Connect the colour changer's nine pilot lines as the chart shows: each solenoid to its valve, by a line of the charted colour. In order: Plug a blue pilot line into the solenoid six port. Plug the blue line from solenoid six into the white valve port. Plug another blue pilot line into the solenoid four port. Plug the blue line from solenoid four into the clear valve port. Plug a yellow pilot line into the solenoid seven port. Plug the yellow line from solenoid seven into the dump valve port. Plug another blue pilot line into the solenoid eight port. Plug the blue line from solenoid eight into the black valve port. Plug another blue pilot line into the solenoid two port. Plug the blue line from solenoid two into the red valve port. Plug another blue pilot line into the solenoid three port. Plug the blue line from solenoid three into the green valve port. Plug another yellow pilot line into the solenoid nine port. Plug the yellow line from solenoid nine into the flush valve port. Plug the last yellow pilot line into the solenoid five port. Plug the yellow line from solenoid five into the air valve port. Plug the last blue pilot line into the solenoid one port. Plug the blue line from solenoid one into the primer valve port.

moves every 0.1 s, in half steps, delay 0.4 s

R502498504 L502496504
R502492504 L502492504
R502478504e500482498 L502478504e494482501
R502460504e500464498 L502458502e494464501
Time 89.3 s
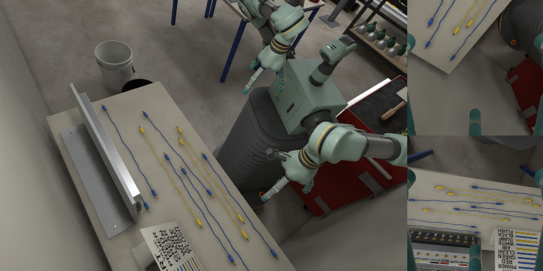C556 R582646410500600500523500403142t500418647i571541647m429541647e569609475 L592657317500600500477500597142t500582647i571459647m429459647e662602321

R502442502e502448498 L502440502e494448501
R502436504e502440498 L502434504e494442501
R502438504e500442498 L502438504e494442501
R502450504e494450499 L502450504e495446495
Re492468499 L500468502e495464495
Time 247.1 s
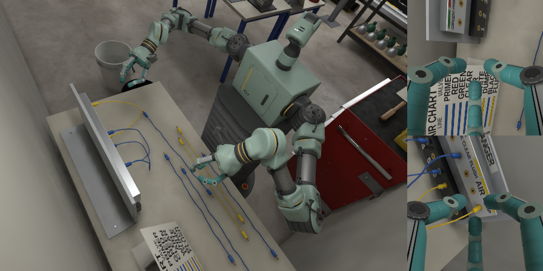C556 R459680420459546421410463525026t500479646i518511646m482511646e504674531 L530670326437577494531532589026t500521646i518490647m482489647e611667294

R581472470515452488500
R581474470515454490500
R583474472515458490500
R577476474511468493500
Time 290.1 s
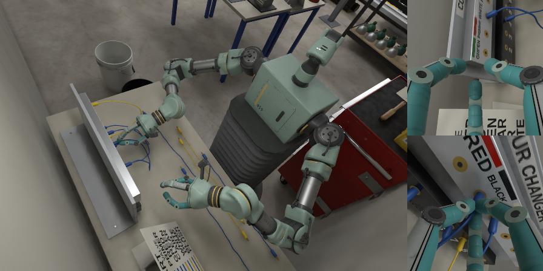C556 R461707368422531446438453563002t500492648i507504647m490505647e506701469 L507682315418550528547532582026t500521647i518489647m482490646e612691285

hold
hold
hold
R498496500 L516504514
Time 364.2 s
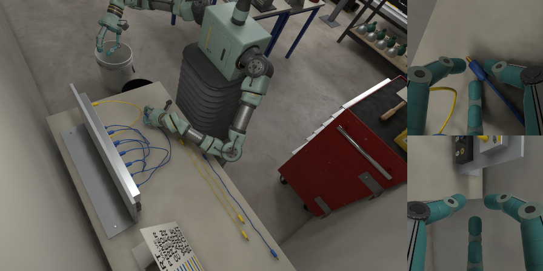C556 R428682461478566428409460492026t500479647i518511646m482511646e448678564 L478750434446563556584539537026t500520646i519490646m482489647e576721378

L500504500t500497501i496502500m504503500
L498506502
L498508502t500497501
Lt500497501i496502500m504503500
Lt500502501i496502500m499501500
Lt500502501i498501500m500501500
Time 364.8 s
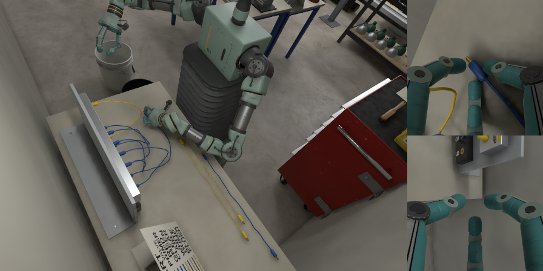C556 R427682461478566428409460492026t500479647i518511646m482511646e448678564 L478750434446563556584539537024t500519646i518490646m483489646e575721378

L502498500t500499499i497502498m504504497
L502486500t500497499i495503497m507506497
L502470500
L502450500i498501499m505505498
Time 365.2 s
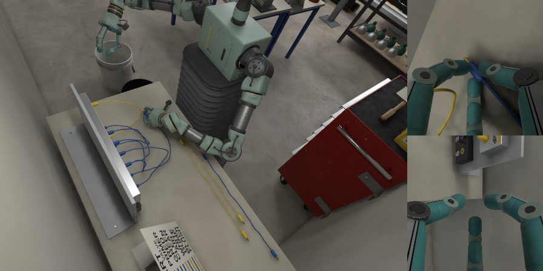C556 R428682461478565428409460492026t500479647i518511646m482511646e448678564 L477751434446563556584539537014t500514646i514492646m487490647e575722379

L504444501t500497499i501499501m501503499
L504446501i502499501m500503499
L504460501m500504499
L502474502
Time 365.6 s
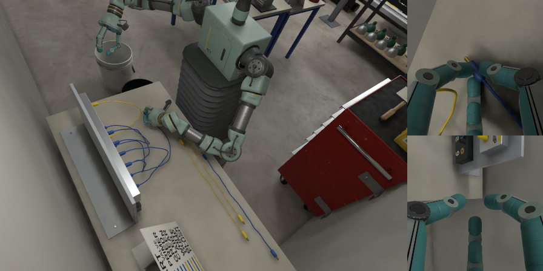C556 R427682461478566428409460492026t500479647i518511646m482511646e448678564 L477750434446563556584539537010t500514646i509495644m489491646e575721378

hold
L502494500
hold
hold
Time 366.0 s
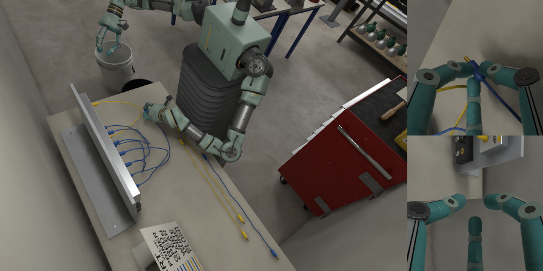C556 R427682461478565428409460492026t500479647i518511646m482511646e448678564 L477742435446563556584539537011t500515646i510494645m488491646e573717375

L501478496
L499456490
L501430472500496500500
L504416451500492500500
L511410424500482500500
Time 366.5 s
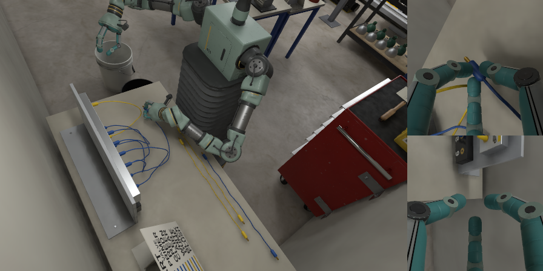C556 R427682461478566428409460492026t500479647i518511646m482511646e448678564 L477740435446563556584539537011t500515646i510494645m488492646e573717375

L514410405500472500500
L517418393500462498500e545446458
L518432389500456498500
L518444389500452498500
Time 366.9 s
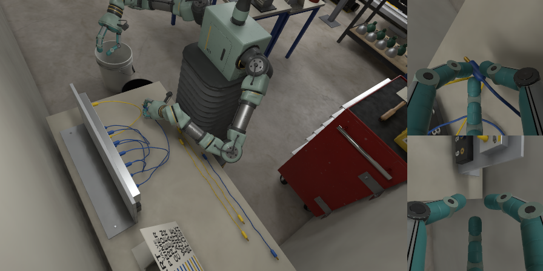C556 R427682461478566428409460492026t500479647i518511646m482511646e448678564 L477732431446563555584539538011t500515646i510494645m488492646e572712371

L518454389500450500500
L520458389500450500500
L524460388498448498500
L530462387498448498500
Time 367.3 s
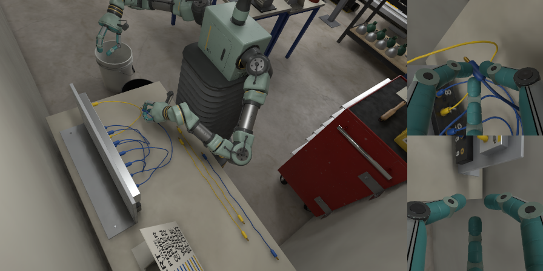C556 R428682461478566428409460492026t500479647i518511646m482511646e448678564 L479719415437564545576538552011t500515646i510494645m488492646e578702364

L534462387498448498500
L537464389500450500500
L539464390500450500500
L541466394500450498500
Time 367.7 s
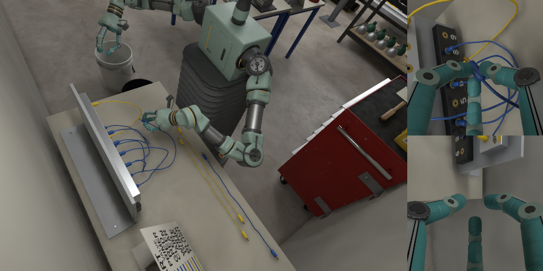C556 R427682461478566428409460492026t500479647i518511646m482511646e448678564 L481713397428564526559538571012t500515646i510494645m488492646e587696360

L545466396500448498500
L550464397500448498500
L554466399500448498500
L558468398500448498500
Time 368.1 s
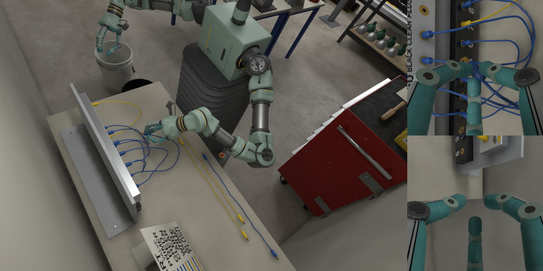C556 R428682461478566428409460492026t500479647i518511646m482511646e448678564 L487707376424565502535538586012t500515646i510494645m488492646e598689357

L556476396500450498500
L542490388500452500500
L524506382500458500500
L493522392500470500500
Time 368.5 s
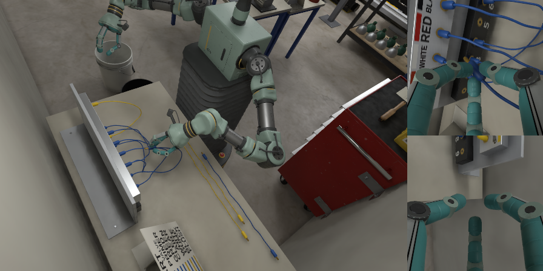C556 R428682461478566428409460492026t500479647i518511646m482511646e448678564 L494702361426566484513537592012t500515646i510494645m488492646e603684356

L465530410500480498500
L452528435
L454518457
L471508477498498500500t500495498i499501500m502505499
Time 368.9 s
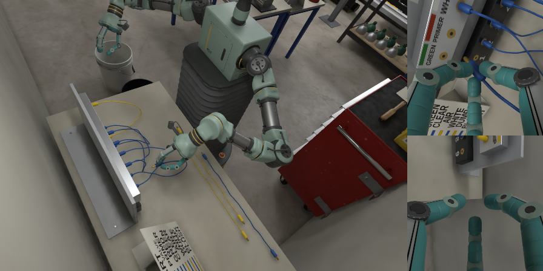C556 R428682461478566428409460492026t500479647i518511646m482511646e448678564 L501700343433566465489537592012t500515646i510494645m488492646e607681355

Lt500496498i499500500m501504499
Lm502504499
Lm503504498
hold
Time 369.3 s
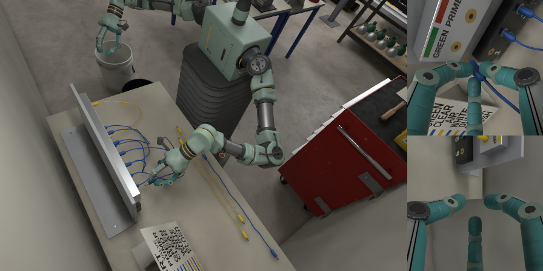C556 R427682461478566428409460492026t500479647i518511646m482511646e448678564 L495705330437567460481537591012t500515646i510494645m488492646e600684355

hold
hold
L500496502
hold
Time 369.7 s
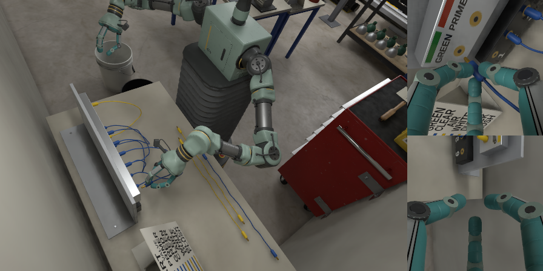C556 R428682461478566428409460492026t500479647i518511646m482511646e448678564 L493705328437566459481537591011t500513646i509494645m486492647e598685356

L499496504
Li501500500m505504498
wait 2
L502496502
hold
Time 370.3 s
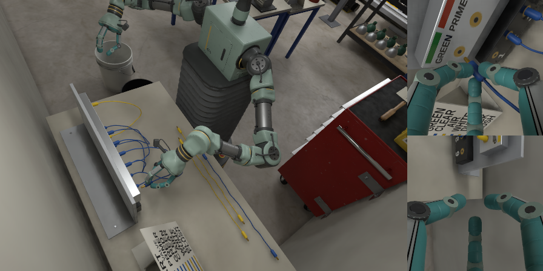C556 R428682461478566428409460492026t500479647i518511646m482511646e448678564 L493705328437566459481537591011t500513646i509494645m486492647e598685355

L500498496
L493500489
L488500485
L486500488
